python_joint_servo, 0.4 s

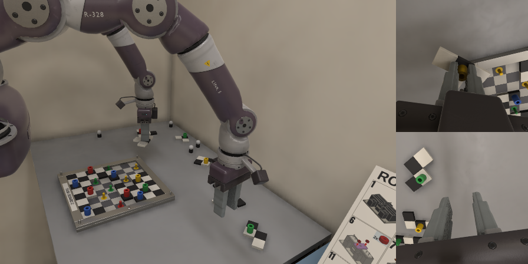R joints 18 52 22 70 1 36 -118, 513 -337 116, 0 1 -100, -99 -17 0, 34. L joints -3 55 19 75 0 31 -23, 525 164 94, 1 0 -100, -45 -89 -1, 15. Torso joints 828. Base. Camera 132 -739 533, 53 75 -39, 83 -55 7
right.servo_j([0.319, 0.903, 0.390, 1.219, 0.009, 0.630, -2.067])
right.gripper.move(0.034)
left.servo_j([-0.054, 0.960, 0.333, 1.304, -0.007, 0.535, -0.405])
left.gripper.move(0.015)
torso.move(0.828)
base.move(0.000, 0.000, 0.000)

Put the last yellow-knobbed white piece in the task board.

left.servo_j([-0.112, 0.894, 0.382, 1.393, 0.009, 0.469, -0.068])
left.gripper.move(0.000)
